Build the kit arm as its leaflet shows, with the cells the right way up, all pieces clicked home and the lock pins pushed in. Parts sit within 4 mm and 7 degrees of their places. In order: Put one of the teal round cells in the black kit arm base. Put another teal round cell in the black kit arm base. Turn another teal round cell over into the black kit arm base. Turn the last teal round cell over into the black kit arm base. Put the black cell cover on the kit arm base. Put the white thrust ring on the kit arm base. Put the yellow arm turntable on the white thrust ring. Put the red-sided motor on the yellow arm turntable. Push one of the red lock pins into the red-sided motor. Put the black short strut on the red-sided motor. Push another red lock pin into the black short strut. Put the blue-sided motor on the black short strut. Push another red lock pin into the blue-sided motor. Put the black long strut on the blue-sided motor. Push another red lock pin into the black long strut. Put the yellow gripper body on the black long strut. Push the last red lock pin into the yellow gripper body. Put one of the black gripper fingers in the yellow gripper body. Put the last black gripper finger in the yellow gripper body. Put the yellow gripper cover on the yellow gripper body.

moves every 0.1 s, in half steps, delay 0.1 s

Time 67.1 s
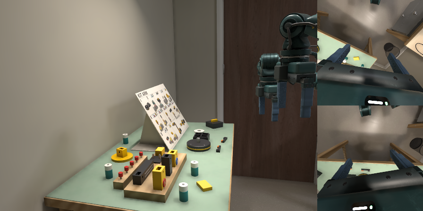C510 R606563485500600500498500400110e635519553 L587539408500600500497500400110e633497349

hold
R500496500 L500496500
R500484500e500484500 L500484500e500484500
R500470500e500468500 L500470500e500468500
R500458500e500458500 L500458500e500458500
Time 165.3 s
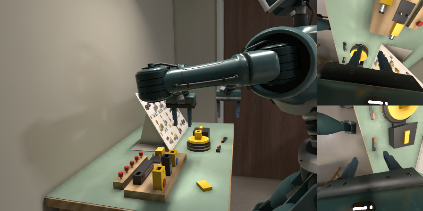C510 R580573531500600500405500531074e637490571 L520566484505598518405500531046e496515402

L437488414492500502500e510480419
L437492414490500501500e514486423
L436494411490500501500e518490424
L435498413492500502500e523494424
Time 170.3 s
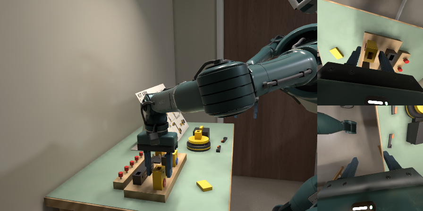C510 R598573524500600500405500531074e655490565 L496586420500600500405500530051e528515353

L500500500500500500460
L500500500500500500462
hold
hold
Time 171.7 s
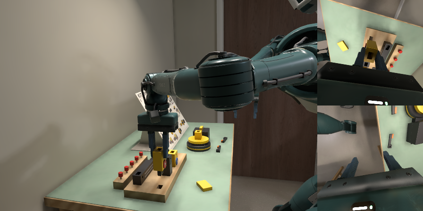C510 R598573524500600500405500531074e655490565 L498570423500600500405499530028e528512353

L530424562e473482547
L532428567e472482548
L533442570e471484557
L535452574e473486563
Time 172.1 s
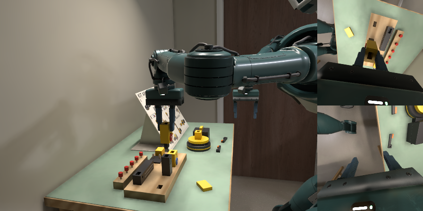C510 R598573524500600500405500531074e655490565 L504554437499600500405499531028e522508362

L538464577e476490566
L539476580e478488575
L540490585
L543500589
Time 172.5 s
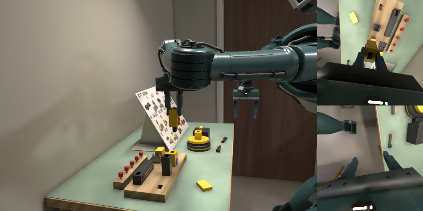C510 R598573524500600500405500531074e655490565 L513547454500600500405500531028e517505377

L545510590
L544518592
L546522595
L546522595e510506592
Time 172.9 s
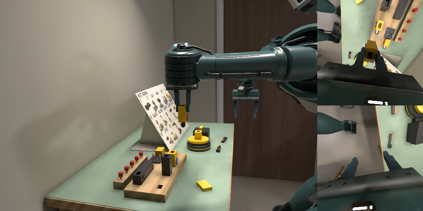C510 R598573524500600500405500531074e655490565 L522550474500600500405500530028e514506397

L546522595e516502593
L546520593e521502591
L547520594e529506593
L545522594e536510590
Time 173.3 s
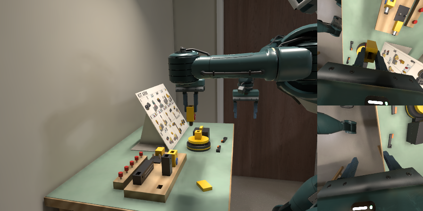C510 R598573524500600500405500531074e655490565 L532555494500600500405500530028e517507418

L541526588e540512583
L536528576e539508571
L524534549
L510534524
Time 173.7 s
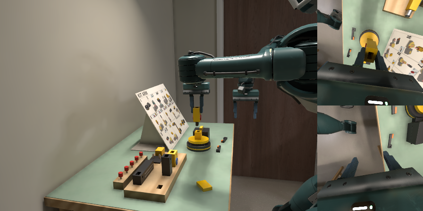C510 R598573524500600500405500531074e655490565 L541561512500600500405500530028e525509437

L502522505
L500508500
hold
hold
L501506498502500501500
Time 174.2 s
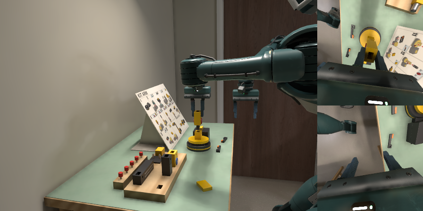C510 R598573524500600500405500531074e655491565 L542565514500600500405500531028e527511440

L501514498
L501518498502500501500
L498516499
L500512500
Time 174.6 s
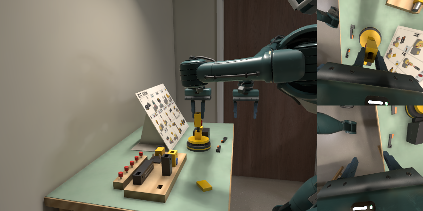C510 R598573524500600500405500531074e655491565 L542567514499600501405499531028e527513439

L500508500
hold
L499502497
hold
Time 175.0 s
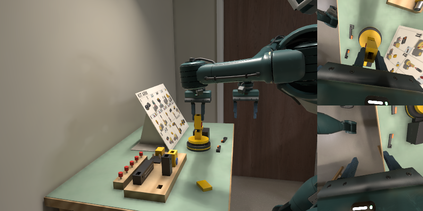C510 R598573524500600500405500531074e655491565 L542569514499600502405499531028e527514439

hold
L501508498
L501516498
L501522498
